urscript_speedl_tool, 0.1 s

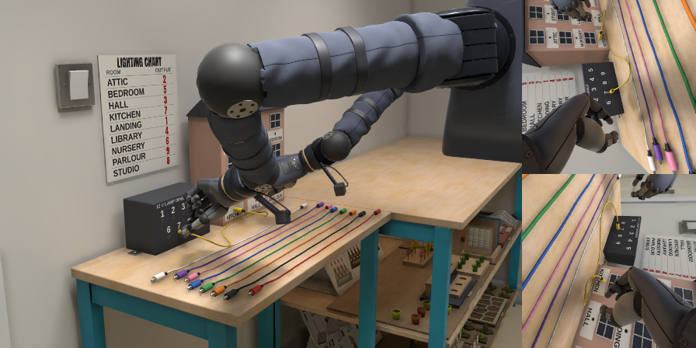R 10 348 1382, -42 62 67, -85 0 -53, 6, tips 15 32 124, 16 62 125, 6 43 74, -10 40 66, -21 39 59. L -153 341 1075, -76 64 -7, 8 0 -100, 6, tips 15 -32 124, 15 -62 126, 6 -43 74, -10 -40 66, -21 -39 59. Base. Camera 1199, 0 21 98, 100 1 0

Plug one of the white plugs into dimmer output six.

speedl(in_tool([-0.040, -0.101, 0.012, 0.52, 0.02, 0.42]), a=5) # right
rq_move(240) # right
set_thumb([0.000, 0.000, 0.000]) # right
set_index([0.000, 0.000, 0.000]) # right
set_middle([0.000, 0.000, 0.000]) # right
set_ring([0.000, 0.000, 0.000]) # right
set_little([0.000, 0.000, 0.000]) # right
speedl(in_tool([-0.005, 0.034, 0.005, -0.35, 0.01, -0.22]), a=5) # left
rq_move(239) # left
set_thumb([0.000, 0.000, 0.000]) # left
set_index([0.000, 0.000, 0.000]) # left
set_middle([0.000, 0.000, 0.000]) # left
set_ring([0.000, 0.000, 0.000]) # left
set_little([0.000, 0.000, 0.000]) # left
set_base([0.000, 0.000, 0.00])
